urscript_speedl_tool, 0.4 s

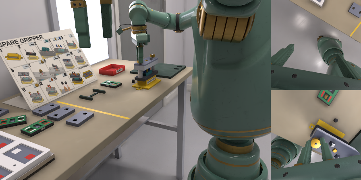R 10 274 1113, 0 100 0, -22 0 98, 23. L -83 78 532, 0 100 0, 26 0 97, 110. Base. Camera 400, -1 35 94, 100 4 0

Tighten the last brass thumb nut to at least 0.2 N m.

speedl(in_tool([0.000, 0.000, 0.000, 0.00, 0.00, 0.05]), a=5) # right
rq_move(166) # right
speedl(in_tool([0.000, 0.000, 0.000, 0.00, 0.00, 0.00]), a=5) # left
rq_move(0) # left
set_base([0.000, 0.000, 0.000])
